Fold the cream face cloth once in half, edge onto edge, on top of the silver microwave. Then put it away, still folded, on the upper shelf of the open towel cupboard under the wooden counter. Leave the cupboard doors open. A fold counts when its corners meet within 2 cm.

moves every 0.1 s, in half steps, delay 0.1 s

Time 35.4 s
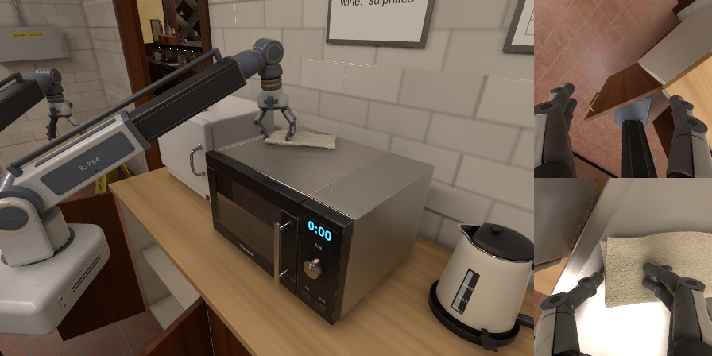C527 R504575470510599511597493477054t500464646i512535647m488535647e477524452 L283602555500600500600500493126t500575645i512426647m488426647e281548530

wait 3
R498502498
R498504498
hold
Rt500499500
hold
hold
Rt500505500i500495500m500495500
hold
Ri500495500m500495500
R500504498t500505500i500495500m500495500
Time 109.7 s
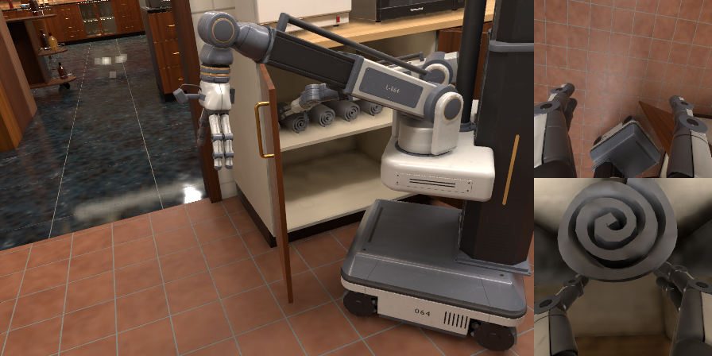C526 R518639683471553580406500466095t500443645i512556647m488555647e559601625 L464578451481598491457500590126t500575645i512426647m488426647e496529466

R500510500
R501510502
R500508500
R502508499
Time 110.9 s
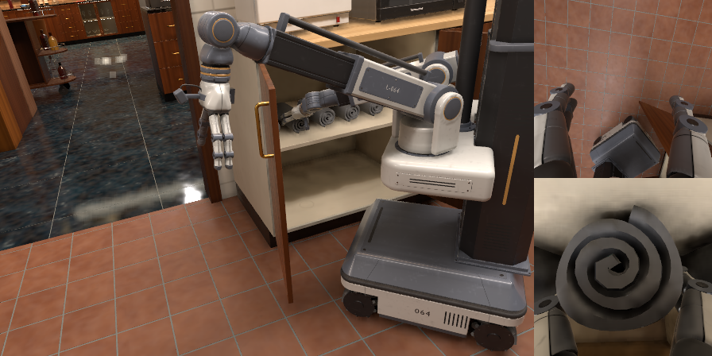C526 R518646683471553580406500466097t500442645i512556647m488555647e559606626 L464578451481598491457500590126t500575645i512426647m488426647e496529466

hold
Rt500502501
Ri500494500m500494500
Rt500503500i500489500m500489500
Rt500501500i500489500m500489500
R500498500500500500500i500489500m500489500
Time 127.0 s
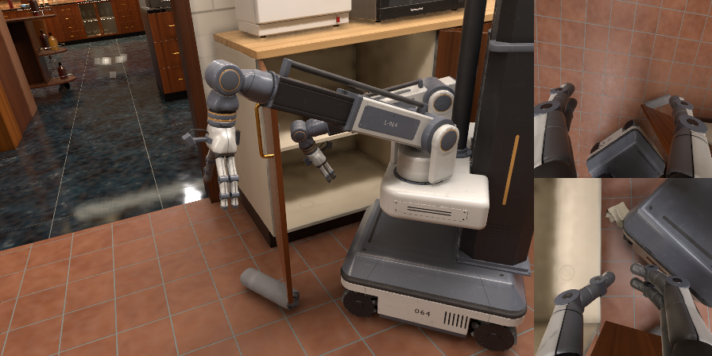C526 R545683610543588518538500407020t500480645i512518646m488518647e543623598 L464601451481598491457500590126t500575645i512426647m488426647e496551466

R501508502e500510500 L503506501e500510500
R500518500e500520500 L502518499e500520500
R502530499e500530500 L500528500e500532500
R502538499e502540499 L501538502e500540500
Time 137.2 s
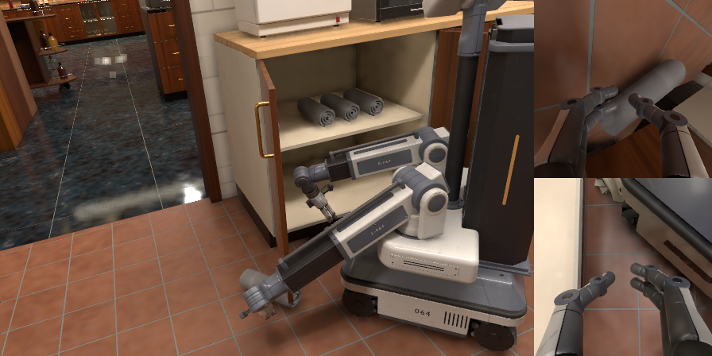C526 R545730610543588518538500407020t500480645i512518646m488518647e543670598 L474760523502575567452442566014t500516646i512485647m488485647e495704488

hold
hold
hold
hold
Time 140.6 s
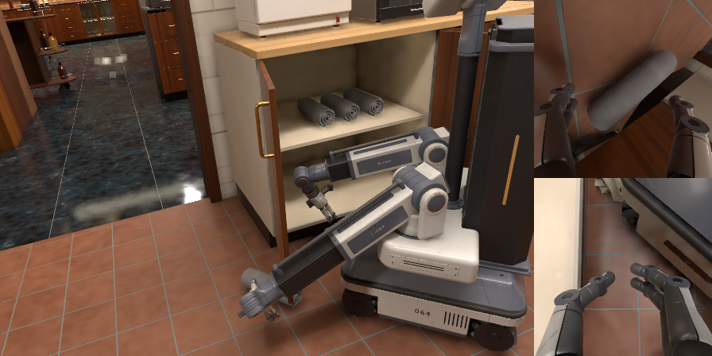C526 R545730610543588518538500407020t500480645i512518646m488518647e543670598 L474759529509564576453435560126t500574645i512427647m488427646e490709487

L500496506506502500500
L500498506504502500500
L500496506504502499500
L500496506504502499500
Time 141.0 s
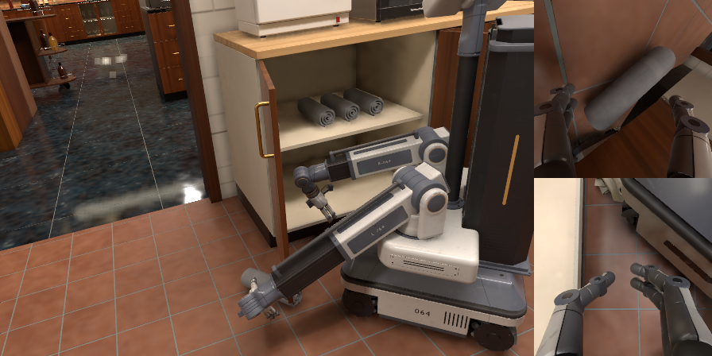C526 R545730610543588518538500407020t500480645i512518646m488518647e543670598 L474759530511561578454433558126t500574645i512427647m488427646e489710488

L500496504504502499500
L500496504506502498500
L498496507
L500496506504502500500
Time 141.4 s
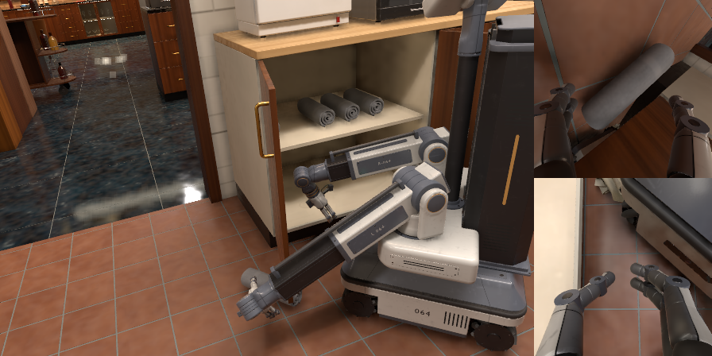C526 R545730610543588518538500407020t500480645i512518646m488518647e543670598 L474759531513558580453432557126t500574645i512427647m488427646e488711488

L500496506506502500500
L500496506
L498496507504502499500
L500496506504502499500
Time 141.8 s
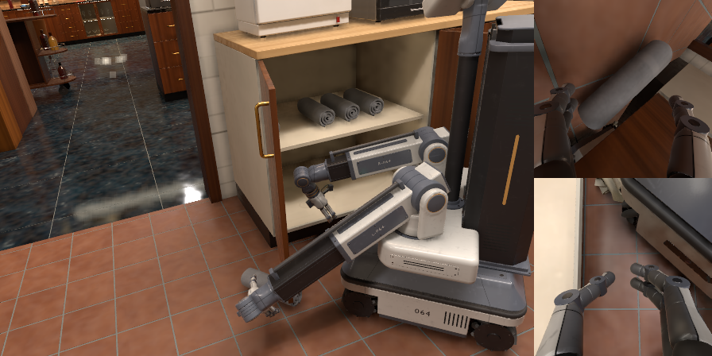C526 R545730610543588518538500407020t500480645i512518646m488518647e543670598 L474758533514556582454431555126t500574645i512427647m488427646e487713488

L500498506506502498500
L500496506506502500500
L499496509506502500500
L500496511508502499500
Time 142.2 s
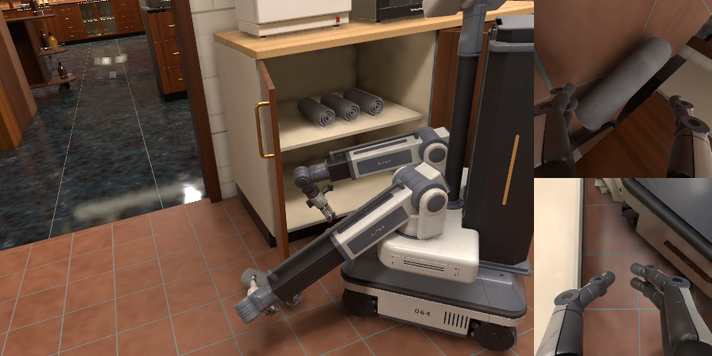C526 R545730610543588518538500407020t500480645i512518646m488518647e543670598 L474758534516552584454429553126t500574645i512427647m488427646e486714488

L499496509507504497500
L500496506506504498500
L500496506504502499500
L500496506504502500500
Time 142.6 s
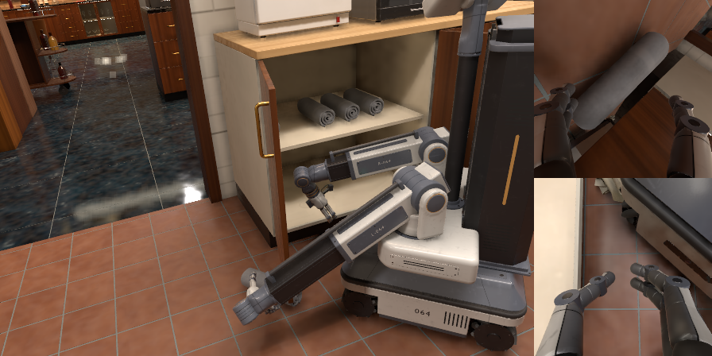C526 R545730610543588518538500407020t500480645i512518646m488518647e543670598 L474757536518548586454427551126t500574645i512427647m488427646e484716488

L500496506506502500500
L500496506
L500496506504500499500
L502496506504502499500
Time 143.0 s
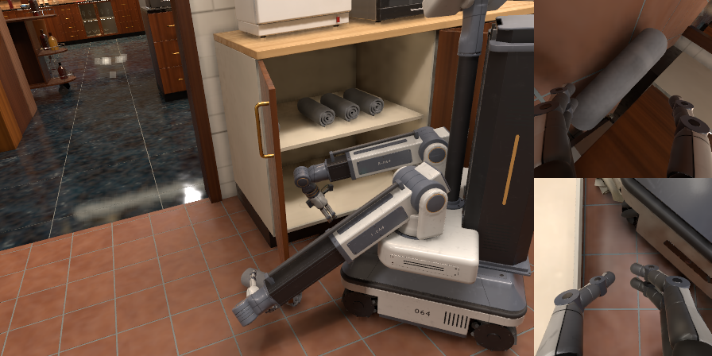C526 R545730610543588518538500407020t500480645i512518646m488518647e543670598 L474757537519545587454426549126t500574645i512427647m488427646e484717489

L513496518506504498500
L527494532510508498500
L534488538512510498500
L533482536512510498500
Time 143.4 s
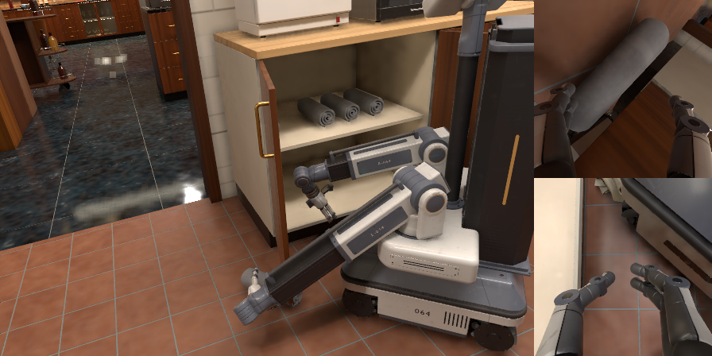C526 R545730610543588518538500407020t500480645i512518646m488518647e543670598 L478756542524540588455424547126t500574645i512427647m488427646e485719493

L531478535511508496500
L529478532511508496500m500501501
L519484521
L507492508504502499500
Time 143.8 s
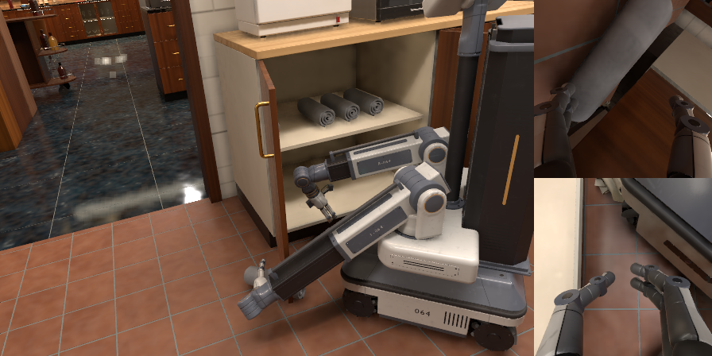C526 R545730610543588518538500407020t500480645i512518646m488518647e543670598 L485752549530533590456422544126t500574645i512427647m488427647e488719498

hold
hold
R495500493501502502500t500491500i500509500m500510500 L496500495m500499499
R492502484500506506500t500483500i500517500m500518500 L490502491496496501500
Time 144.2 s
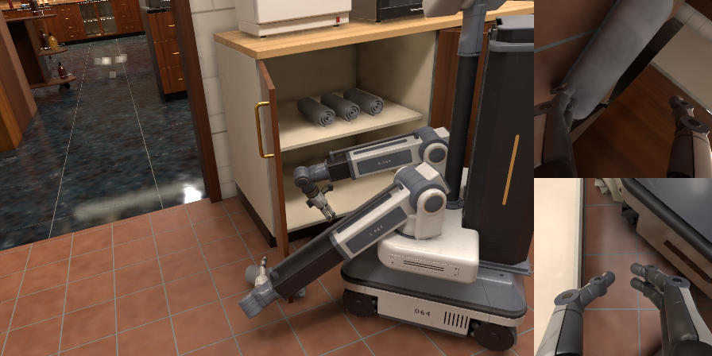C526 R545730610543588518537501407021t500480645i512518646m488518647e543670598 L485752549531532590455422543126t500574645i512427647m488428647e487720497

R485504472501512513500t500476500i500525500m500525500 L485502484494494502500
R480506458500516517500t500473500i500528500m500528500 L481502479493494503500
R473510446500520522500t500479500i500522500m500522500 L481504477493494503500
R468512439499522524500 L480506476493494503500
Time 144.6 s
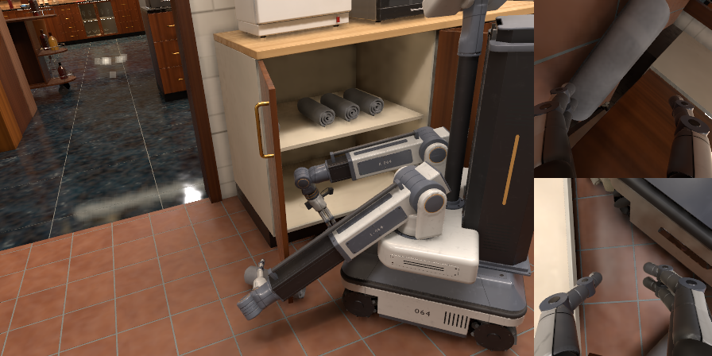C526 R541732603536592515529504404074t500454646i512544647m488545647e544670593 L481753546527536589455423545126t500574645i512427647m488427646e486718494

R467512436499524524500 L479502474493494503500
R469514435497526525500 L477498473493496503500
R469514437494526524500 L473494470493496503500
R467514438494526524500 L473492468494494502500
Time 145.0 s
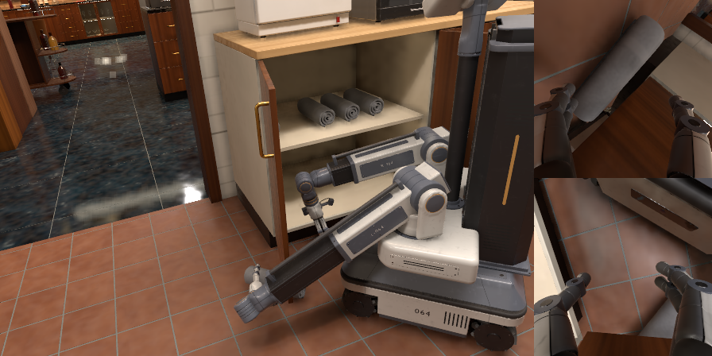C526 R534735589522597509510507401091t500445645i512553647m488554647e545670585 L477754540523541588455424547126t500574645i512427647m488427646e484716490

R467512436494526524500 L478494472494496500500
R469512435493526522500 L484494480496498500500
R469514435492526523500 L490494491498498501500
R467514436492526523500 L497496497
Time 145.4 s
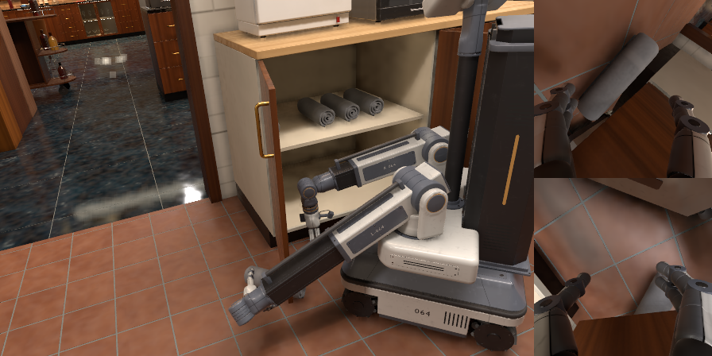C526 R527739576508600503490503401091t500445645i512553647m488554647e546672577 L472753535521544587454426549126t500574645i512427647m488427646e481715486

R467514438489526521500
R467512438489526521500
R472510444490524519500
R477510451491518516500
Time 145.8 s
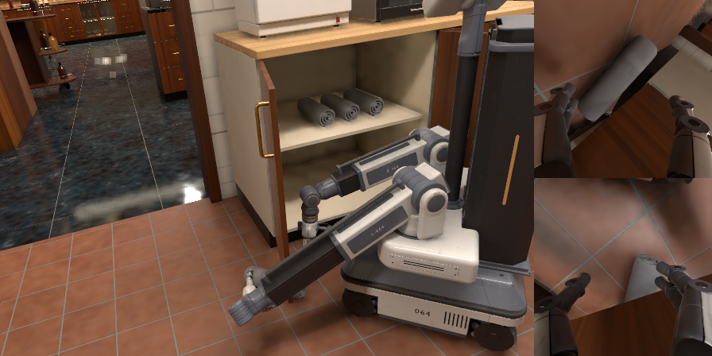C526 R519742562492600496471494404091t500445645i512553647m488554647e547674570 L472753535520544587454426548126t500574645i512427647m488427646e481715486

R483508466492514512500
R490504478495508508500
R494500490497504503500
hold
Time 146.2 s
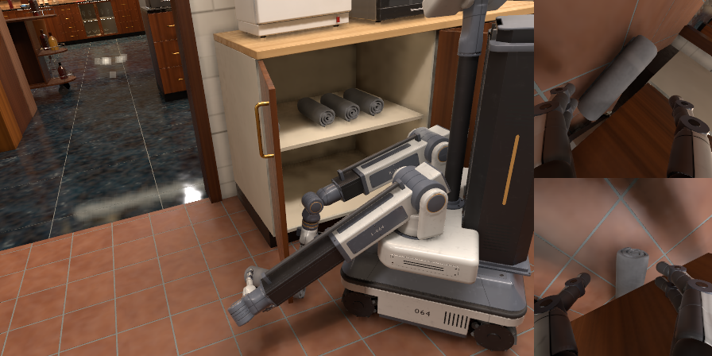C526 R516744556484599493464488408091t500445645i512553647m488554647e548676567 L472753535520544587454426548126t500574645i512427647m488427646e481715486

R500496500498500501500
hold
hold
hold
